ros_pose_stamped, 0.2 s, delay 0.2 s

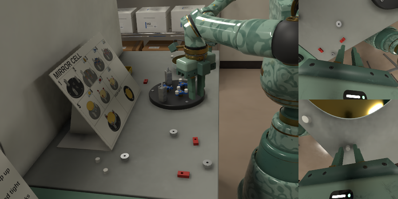R 380 -337 16, 0 0 -100, 95 -32 0, 30. L 384 327 155, 0 0 -100, -73 -68 0, 22. Base. Camera 330 1147 587, 21 -85 -48, -98 -20 -8
right_pose: {position: {x: 0.3798, y: -0.3365, z: 0.0161}, orientation: {x: -0.811, y: -0.585, z: 0.000, w: 0.001}}
right_gripper: {position: 0.0300}
left_pose: {position: {x: 0.3839, y: 0.3265, z: 0.1555}, orientation: {x: -0.918, y: 0.397, z: -0.001, w: 0.001}}
left_gripper: {position: 0.0217}
base: {forward: 0.0000, left: 0.0000, turn_left: 0.000}

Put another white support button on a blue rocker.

right_pose: {position: {x: 0.3800, y: -0.3365, z: 0.0160}, orientation: {x: -0.811, y: -0.585, z: 0.000, w: 0.001}}
right_gripper: {position: 0.0000}
base: {forward: -0.0001, left: 0.0000, turn_left: 0.000}
